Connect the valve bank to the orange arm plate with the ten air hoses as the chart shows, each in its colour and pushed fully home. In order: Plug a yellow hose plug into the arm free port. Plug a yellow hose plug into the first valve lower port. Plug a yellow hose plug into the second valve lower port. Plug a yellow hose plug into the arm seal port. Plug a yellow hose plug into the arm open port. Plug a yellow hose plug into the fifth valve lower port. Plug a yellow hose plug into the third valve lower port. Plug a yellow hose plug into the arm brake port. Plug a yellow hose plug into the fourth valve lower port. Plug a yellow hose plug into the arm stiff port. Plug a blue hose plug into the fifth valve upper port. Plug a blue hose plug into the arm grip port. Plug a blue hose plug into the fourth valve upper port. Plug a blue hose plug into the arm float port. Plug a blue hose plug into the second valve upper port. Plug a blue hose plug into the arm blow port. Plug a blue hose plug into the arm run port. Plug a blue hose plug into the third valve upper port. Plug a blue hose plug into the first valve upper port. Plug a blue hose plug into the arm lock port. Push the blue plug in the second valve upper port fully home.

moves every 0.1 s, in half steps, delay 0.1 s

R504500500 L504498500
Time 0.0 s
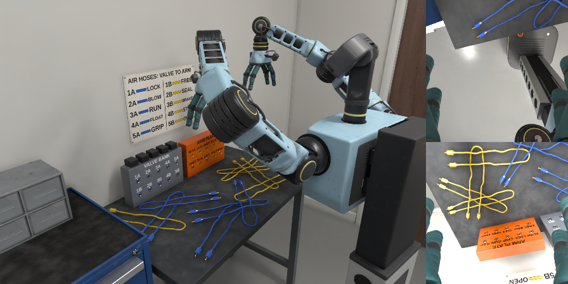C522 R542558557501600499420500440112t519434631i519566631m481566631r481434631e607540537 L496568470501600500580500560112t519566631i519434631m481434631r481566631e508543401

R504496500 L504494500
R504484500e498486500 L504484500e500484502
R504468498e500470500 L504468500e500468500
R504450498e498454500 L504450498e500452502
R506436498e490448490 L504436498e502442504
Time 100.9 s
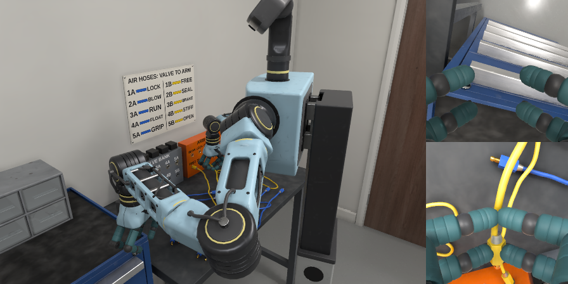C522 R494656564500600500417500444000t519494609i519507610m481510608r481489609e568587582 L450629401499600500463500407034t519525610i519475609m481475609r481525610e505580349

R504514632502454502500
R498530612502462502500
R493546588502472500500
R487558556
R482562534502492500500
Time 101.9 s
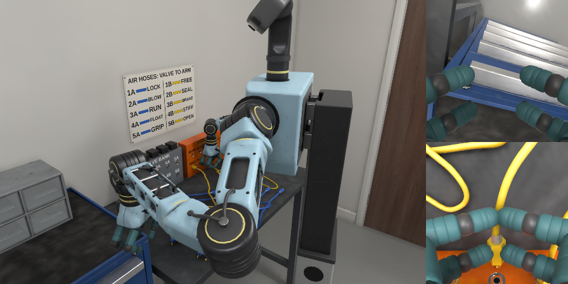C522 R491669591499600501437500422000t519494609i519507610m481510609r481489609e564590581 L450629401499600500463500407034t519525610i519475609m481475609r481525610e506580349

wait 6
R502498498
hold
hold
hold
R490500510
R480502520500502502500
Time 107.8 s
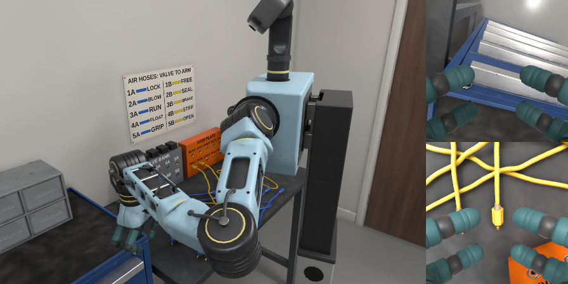C522 R525662620506599489411501455021t519481608i519518608m481518608r481482608e577573586 L450629401499600500463500407034t519525610i519475609m481475609r481525610e505580349

R500594496t500498501
R502592496i500501500
R502574496
R502552498
R502528500
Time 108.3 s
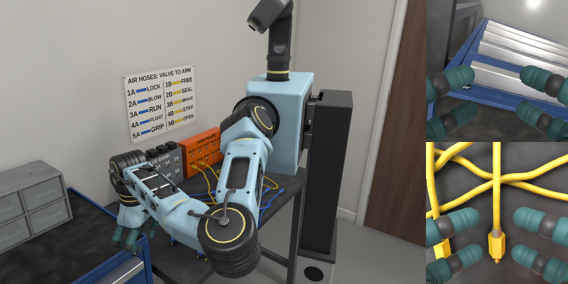C522 R525678620508599485411500454025t519479609i519520609m481521609r481479609e570587582 L450629401499600500463500407034t519525610i519475609m481475609r481525610e505580349

hold
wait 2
R500500498
hold
Rt500505500i500495500m500496501r500505500
hold
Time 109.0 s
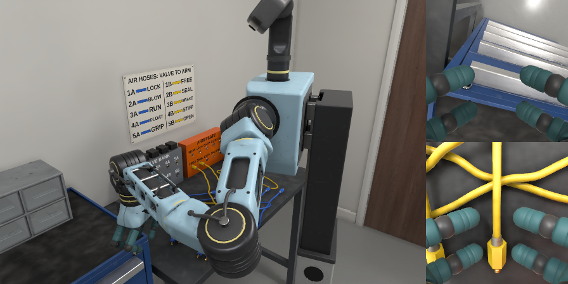C522 R525680620508599486411500454025t519479609i519520609m481521609r481480609e569588582 L450629401499600500463500407034t519525610i519475609m481475609r481525610e505580349

Rt500505500i500495500m500495500r500505500
Rt500505500i500495500m500495500r500505500
Rt500505500i500495500m500495500r500505500
Rt500505500i500495500m500499500r500501500
Rt500505500i500495500m500500499r500500499
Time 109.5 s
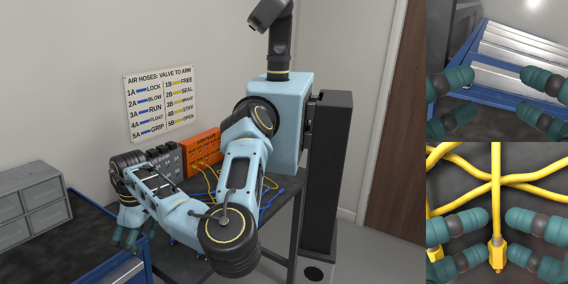C522 R525680620508599486411500454009t519488609i519513609m481515610r481486610e569588582 L450629401499600500463500407034t519525610i519475609m481475609r481525610e505580349

Rt500505500i500495500
Rt500505500i500495500
Rt500506500i500495500
Rt500501499i500499499
Rt500506495i500491493m500491495r500509495
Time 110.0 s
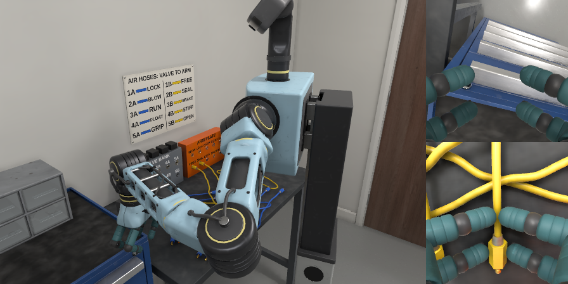C522 R525680620508599486411500454001t519492611i519509611m481516609r481485609e569588582 L450629401499600500463500407034t519525610i519475609m481475609r481525610e505580349

Rt500508492i500487489m500487492r500513492
hold
Rt500507495i500490493m500492495r500508495
Rt500505497i500494496m500496498r500505498
Rt500504497i500495497m500497498r500504498
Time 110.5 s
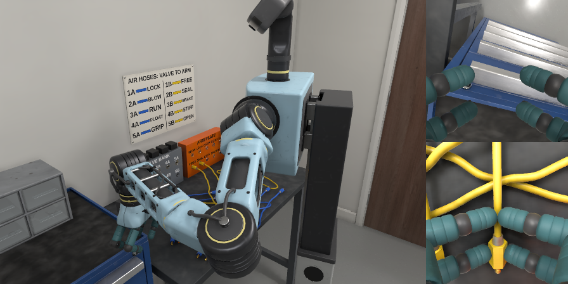C522 R525680620508599486411500454000t519493610i519509609m481513608r481487608e569588582 L450629401499600500463500407034t519525610i519475609m481475609r481525610e505580349

Rr500504498
Rt500504497
hold
R502496500
R502488500
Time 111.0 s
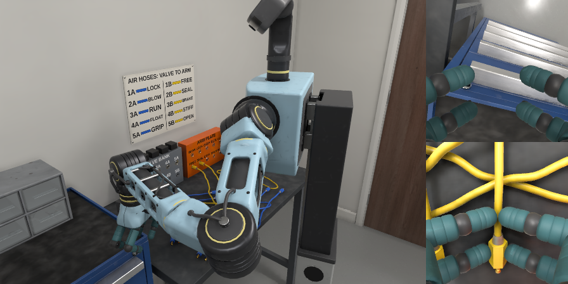C522 R525680620508599486411500454000t519493610i519509610m481514608r481487609e569588582 L450629401499600500463500407034t519525610i519475609m481475609r481525610e505580349

R502476502
R500462502
R500448502
R500436500
R500434500
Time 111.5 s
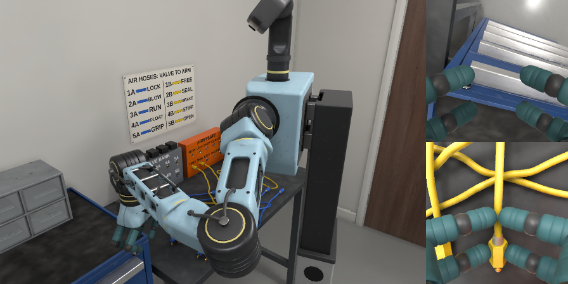C522 R524674620508599486411500454000t519493610i519509610m481514608r481487609e572583583 L450629401499600500463499407034t519525610i519475609m481475609r481525610e505580349

R500444498
R500460496
hold
hold
R502496500
